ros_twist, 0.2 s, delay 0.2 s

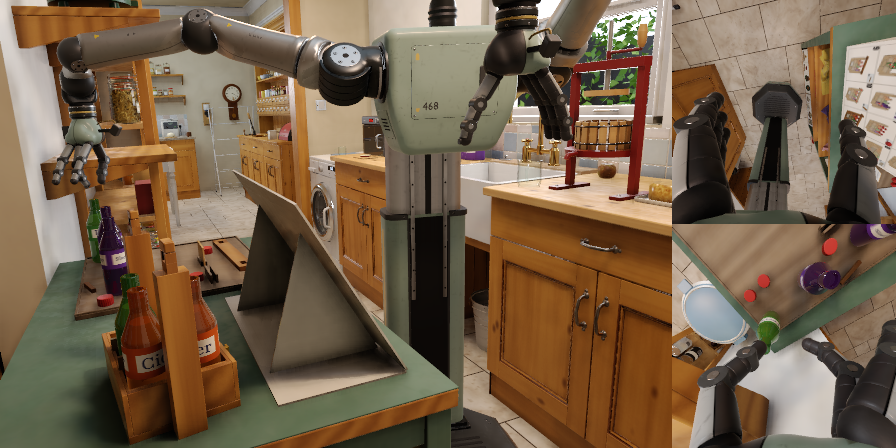R -62 -851 1081, 2 1 -100, 96 -27 1, 41, tips 0 -30 145, 23 102 129, 0 29 146, -23 102 129. L 484 -41 1176, 0 0 -100, 0 -100 0, 126, tips 0 76 145, 23 -74 147, 0 -74 147, -23 -74 147. Base. Camera 1215 -406 1227, -97 11 -23, 13 99 -5

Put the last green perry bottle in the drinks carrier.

right_twist: {linear: {x: -0.040, y: -0.021, z: -0.073}, angular: {x: -0.01, y: 0.00, z: -0.15}}
right_gripper: {position: 0.041}
right_thumb: {thumb_x: 0.000, thumb_y: 0.000, thumb_z: 0.000}
right_index: {index_x: 0.000, index_y: 0.000, index_z: 0.000}
right_middle: {middle_x: 0.000, middle_y: 0.000, middle_z: 0.000}
right_ring: {ring_x: 0.000, ring_y: 0.000, ring_z: 0.000}
left_twist: {linear: {x: 0.000, y: 0.000, z: 0.000}, angular: {x: 0.00, y: 0.00, z: 0.00}}
left_gripper: {position: 0.126}
left_thumb: {thumb_x: 0.000, thumb_y: 0.000, thumb_z: 0.000}
left_index: {index_x: 0.000, index_y: 0.000, index_z: 0.000}
left_middle: {middle_x: 0.000, middle_y: 0.000, middle_z: 0.000}
left_ring: {ring_x: 0.000, ring_y: 0.000, ring_z: 0.000}
cmd_vel: {linear: {x: 0.000, y: 0.000}, angular: {z: 0.00}}
